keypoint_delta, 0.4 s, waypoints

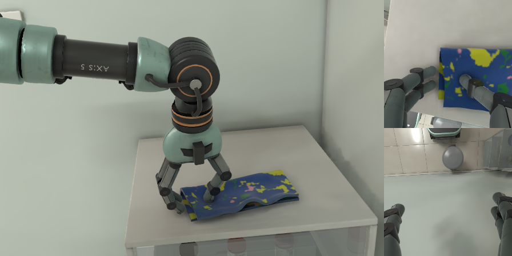R 257 -9 6, 0 100 0, -6 0 100, 126, tips 0 -75 146, 12 74 147, -12 74 147. L -24 377 616, -6 98 20, 97 1 24, 34, tips 0 26 145, 12 -25 147, -12 -25 147. Camera 1277, -3 38 93, 100 7 0

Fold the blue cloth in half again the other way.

R500500500500500500500500500 L499502500488499498513499504t500494500i500508500m500507500
